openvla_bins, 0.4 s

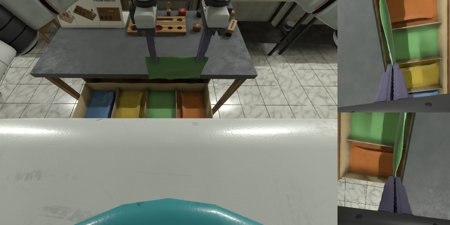R 123 -218 441, 0 41 91, 0 -91 41, 2. L -59 -217 441, 0 41 91, 0 91 -41, 2. Base. Head 0 66. Camera 1255, 0 -41 -91

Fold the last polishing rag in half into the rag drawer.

127 138 123 128 134 141 9 128 129 128 128 134 140 4 128 128 128 128 128
